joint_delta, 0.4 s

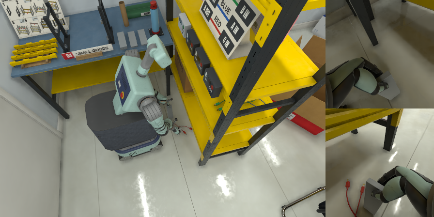R joints 38 10 -62 45 135 58 -4, 409 -121 163, 48 39 -79, 11 -92 -38, 9, tips 14 29 104, 16 50 105, 3 50 105. L joints 29 10 -33 54 146 53 -42, 410 157 162, 30 -43 -85, -5 -90 44, 9, tips 13 -27 104, 18 -49 105, 5 -49 104. Torso joints 8. Base. Camera 99 -789 1829, 12 49 -86, 95 -32 -5

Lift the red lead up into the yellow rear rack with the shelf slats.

R509530487553598519394491t498518493i500488496m500493497 L503512488518544535429491t501480492i499511496m500508496 T499 B500500500
